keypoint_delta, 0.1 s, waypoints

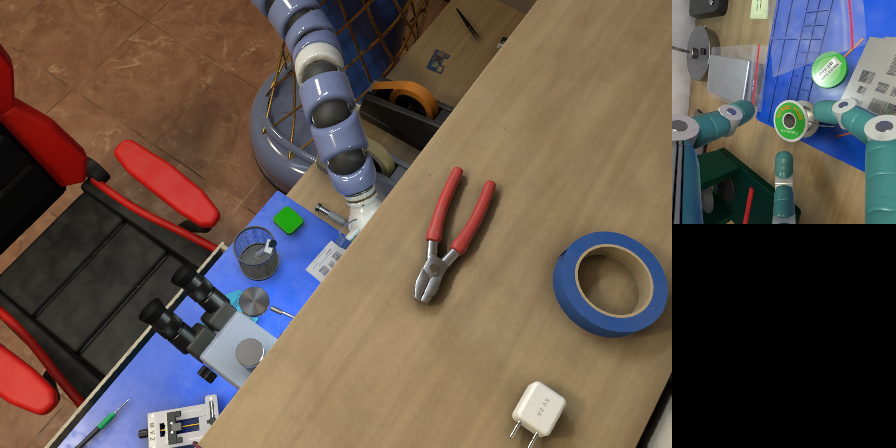R 117 1117 404, 36 71 -61, -36 71 61, 57, tips 0 -37 146, 31 18 146, -31 18 146. Camera 1926, 1 91 40, 100 -1 0

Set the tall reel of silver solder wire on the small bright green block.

R513524482497503503501497497t500502501i498499501m502499500
